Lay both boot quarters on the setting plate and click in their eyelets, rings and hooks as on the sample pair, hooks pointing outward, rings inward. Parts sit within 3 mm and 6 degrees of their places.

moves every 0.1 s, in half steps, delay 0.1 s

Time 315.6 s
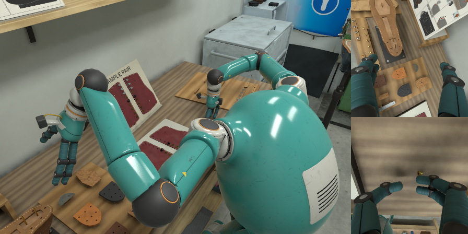C536 R544691511500600500545500589024t500478629i512520630m488520630e605631555 L421619372446582481444482580126t500575645i512426647m488426647e492606329

R500516500
R500510500
R499508502
hold
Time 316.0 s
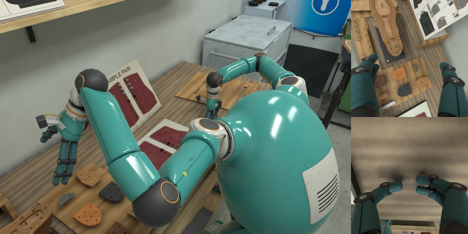C536 R543693511500600500545500589024t500478629i512520630m488520630e604633555 L421619372446582481444482581126t500575645i512426647m488426647e492606329

R501502502
R503502505i500501501
R505502506
R504502507i500502502
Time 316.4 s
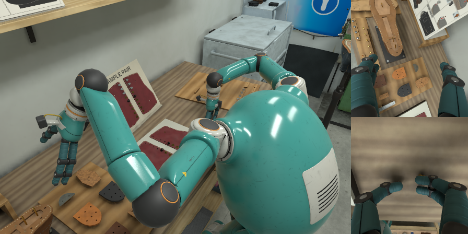C536 R544694512499600500545500589023t500478629i512518629m488520630e605633555 L421619372446582481444481580126t500575645i512426647m488426647e492606329

R504502507i500503502
R505502506i500504502
R503502505
R503504505i500504503
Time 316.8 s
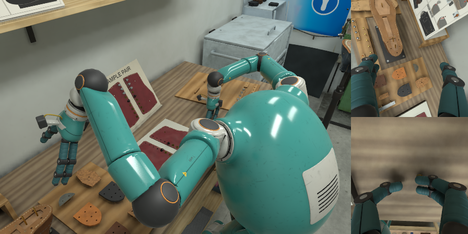C536 R544694513499600500545500589024t500478629i512519629m488520630e606633555 L421619372446582481444481580126t500575645i512426647m488426647e492606329

R503504505i500503503
R502502507i500500501
R504502507i500501500
Ri500501500
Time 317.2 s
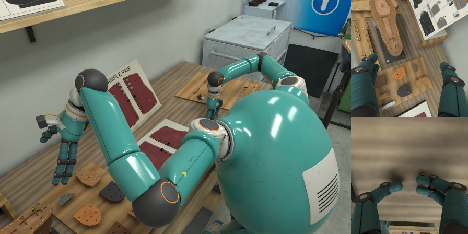C536 R545694515499600500545500589024t500478629i512519630m488520630e608633555 L421619372446582481444481580126t500575645i512426647m488426647e492606329

R503504505
hold
Ri500503502
hold
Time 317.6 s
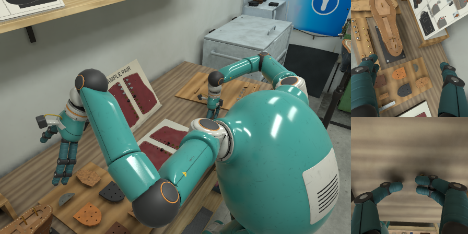C536 R545694515499600500545500589023t500478629i512518629m488520630e608633555 L421619372446582481444481580126t500575645i512426647m488426647e492606329

hold
R500500500i500504503
R500498500
R500496500i500504503
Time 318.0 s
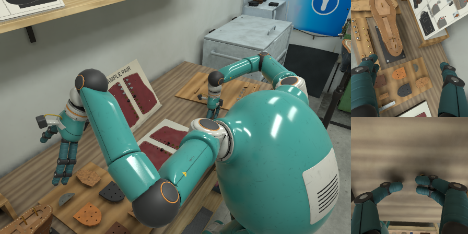C536 R545694515500600500545500589024t500478630i512520631m488520630e608633555 L421619372446582481444481580126t500575645i512426647m488426647e492606329

R500494500i500501501
R500490500
R500486500i500499499
R500484500
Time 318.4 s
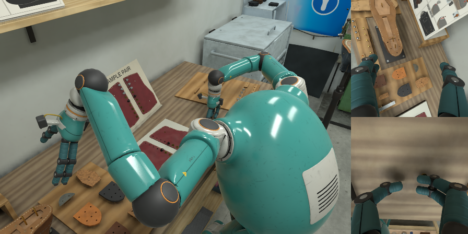C536 R545692515500600500545500589025t500478629i512522632m488520630e608632555 L421619372446582481444482580126t500575645i512426647m488426647e492606329

R500488500i500498499
R499494502i500499499
hold
R500500500
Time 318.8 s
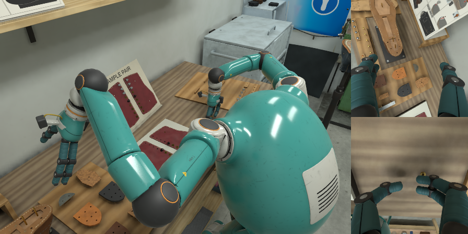C536 R545690515500600500545500589024t500478629i512520631m488520630e609631555 L421619372446582481444481580126t500575645i512426647m488426647e492606329

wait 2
R499500512
R499500525
R499502533
R497504532
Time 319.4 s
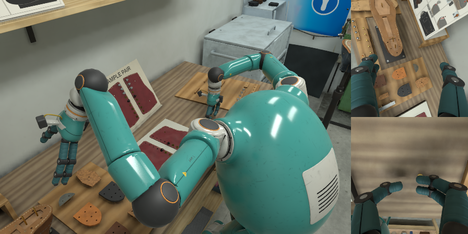C536 R545690518500600500545500589024t500478629i512520631m488520630e610630555 L421619372446582481444481580126t500575645i512426647m488426647e492606329

R497504526
R499502518
R499502510
hold
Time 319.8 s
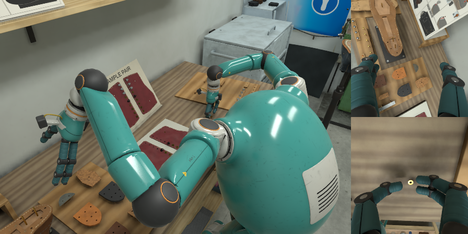C536 R545691524500600500545501589024t500478629i512520631m488520630e612630555 L421619372446582481444481581126t500575645i512426647m488426647e492606329

R500502500
hold
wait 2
R501506498
R501514498t500502499i500498499m500499499
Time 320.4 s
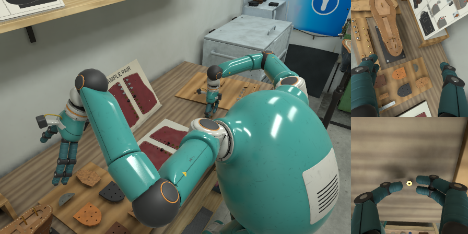C536 R545691524500600500545501589024t500478629i512520631m488520630e612630555 L421619372446582481444481580126t500575645i512426647m488426647e492606329

R502516499t500503500i500497500m500497500
R502512501t500501500i500499500m500499500
R500508500t500501500i500499500m500499500e496496499
Rt500499500
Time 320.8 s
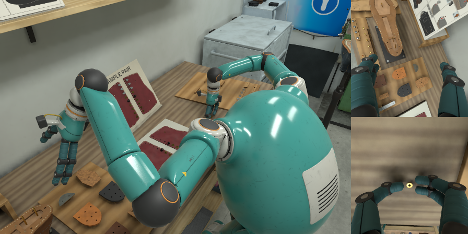C536 R545694524500600500545500589020t500480629i512518630m488518630e613632555 L421619372446582481444482580126t500575645i512426647m488426647e492606329

R500500500t500501500i500499500m500499500
Rt500503500i500497500m500497500
Rt500501500i500499500m500499500
Rt500502500i500499500m500499500
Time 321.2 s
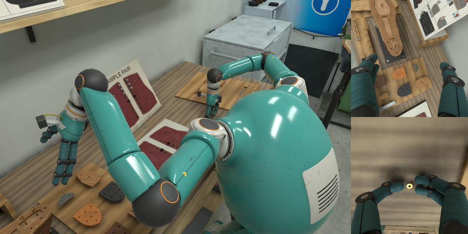C536 R545695524500600500545500589018t500482629i512517630m488517630e613631555 L421619372446582481444482580126t500575645i512426647m488426647e492606329

Rt500500499
Rt500501500i500499500m500499500
hold
Rt500501500
Rt500500501m500500501
R498500499
R498500501
Rt500501500
hold
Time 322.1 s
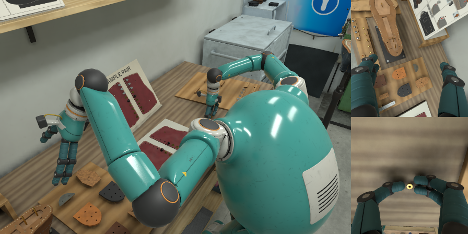C536 R545695524500600500545500589015t500483630i512516630m488516631e612631555 L421619372446582481444482580126t500575645i512426647m488426647e492606329

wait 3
Rt500505500i500496501m500495500
hold
Ri500495500m500494500
Rt500504500i500494500m500494500
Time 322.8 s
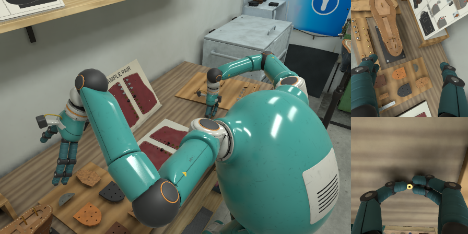C536 R545694524500600500545500589008t500488630i512513631m488512631e612631555 L421619372446582481444482580126t500575645i512426647m488426647e492606329

Ri500494500m500494500
Rt500498500i500495500m500500499
Rt500500499i500500499m500498499
R500500500t500502498i500500499m500497498
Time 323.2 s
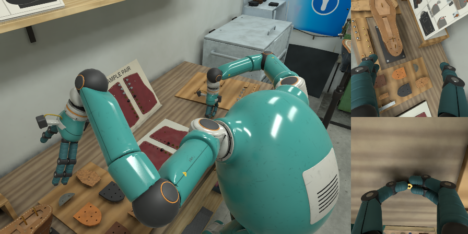C536 R545694524500600500545500589003t500488630i512507631m488510631e612631555 L421619372446582481444481580126t500575645i512426647m488426647e492606329

R500496500m500498499
Rm500498499
R500496500
Rm500497499
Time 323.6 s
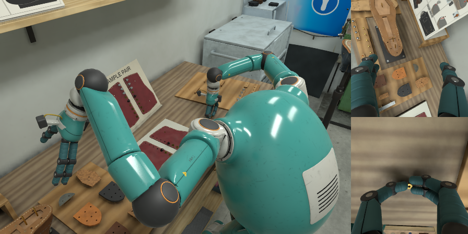C536 R545694524500600500545500589002t500489629i512507630m488509631e612631555 L421619372446582481444482580126t500575645i512426647m488426647e492606329

hold
hold
R498470499
R497440497
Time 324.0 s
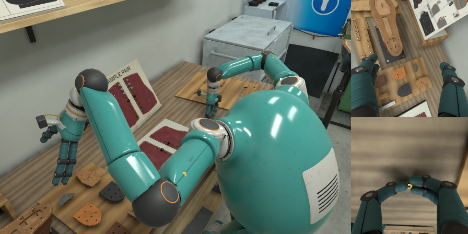C536 R545691524500600500545501589002t500489629i512507630m488509631e612630555 L421619372446582481444482581126t500575645i512426647m488426647e492606329

R489436488
R476452476
R455470460500502500500
R437486444500504500500
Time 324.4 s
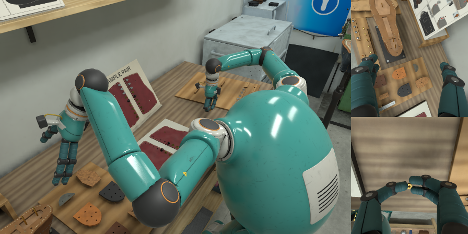C536 R541681520499600500545501589002t500489629i512507630m488509631e609625555 L421619372446582481444481580126t500575645i512426647m488426647e492606329

R422498430501506498500
R415502419500506500500e383500466
R414500417500504500500
R414498417500504500500
